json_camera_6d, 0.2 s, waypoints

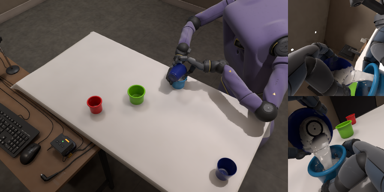R 186 -87 1294, 30 93 -22, -94 26 -21, 65, tips 17 1 106, 26 82 106, 7 82 106. L 182 -133 1215, -79 51 33, 60 74 29, 65, tips 17 -1 106, 26 -82 107, 7 -82 107. Camera 967, 0 -65 -76
{"right": {"position": [0.186, -0.087, 1.294], "rotation": [0.137, -0.275, -0.952, -0.943, 0.257, -0.210], "gripper": 0.065, "thumb": [0.017, 0.001, 0.106], "index": [0.026, 0.082, 0.106], "middle": [0.007, 0.082, 0.106]}, "left": {"position": [0.182, -0.133, 1.215], "rotation": [0.100, -0.428, 0.898, 0.605, 0.743, 0.287], "gripper": 0.065, "thumb": [0.017, -0.001, 0.106], "index": [0.026, -0.082, 0.107], "middle": [0.007, -0.082, 0.107]}}

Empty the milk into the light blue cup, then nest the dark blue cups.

{"right": {"position": [0.186, -0.087, 1.293], "rotation": [0.149, -0.276, -0.950, -0.941, 0.257, -0.222], "gripper": 0.050, "thumb": [0.019, 0.024, 0.105], "index": [0.026, 0.064, 0.105], "middle": [0.007, 0.072, 0.106]}, "left": {"position": [0.186, -0.138, 1.217], "rotation": [0.066, -0.316, 0.946, 0.554, 0.800, 0.229], "gripper": 0.050, "thumb": [0.019, -0.025, 0.105], "index": [0.026, -0.063, 0.105], "middle": [0.007, -0.072, 0.106]}}
